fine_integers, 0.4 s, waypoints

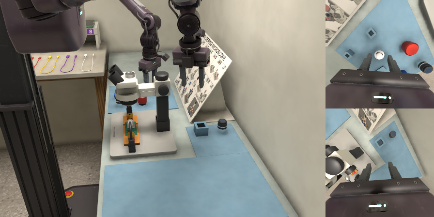R 480 -72 237, 11 4 -99, 86 -50 7, 50. L 368 331 63, 0 0 -100, -70 -71 0, 46. Base. Camera 269 -968 655, 10 86 -49, 99 -12 -1
47962,-7192,23714,27044,15614,1781,4992,36793,33123,6304,29051,-11860,-52,4646,0,0,0

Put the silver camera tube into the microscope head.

52682,-6285,18989,29821,8567,3045,4992,36792,33173,4870,29071,-11855,-28,4646,-13,9,0
